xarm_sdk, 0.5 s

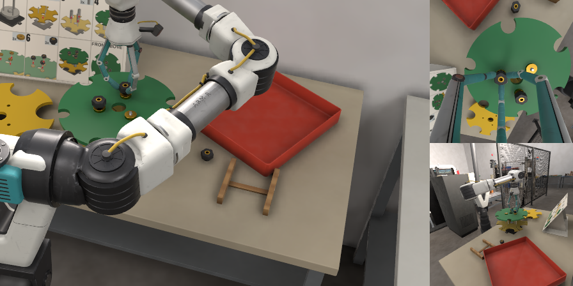R 525 -102 204, 0 1 -100, -95 32 0, 26, tips 0 -20 198, 16 10 198, -16 10 198. Base. Camera -632 -439 1140, 73 6 -68, 14 -99 7
arm.set_servo_cartesian([524.7, -101.8, 204.1, 179.7, 0.3, -108.9])
arm.set_gripper_position(124)
arm.move_thumb(0.0, -20.0, 198.3)
arm.move_index(15.8, 9.7, 197.8)
arm.move_middle(-16.3, 9.6, 198.1)
base.move(0.0, 0.0, 0.0)

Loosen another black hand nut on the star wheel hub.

arm.set_servo_cartesian([525.1, -101.7, 204.0, 180.2, 0.5, -29.8])
arm.set_gripper_position(53)
arm.move_thumb(0.0, -2.6, 192.9)
arm.move_index(-4.7, -2.8, 189.7)
arm.move_middle(4.9, -2.6, 189.8)
base.move(0.1, 0.1, 0.0)
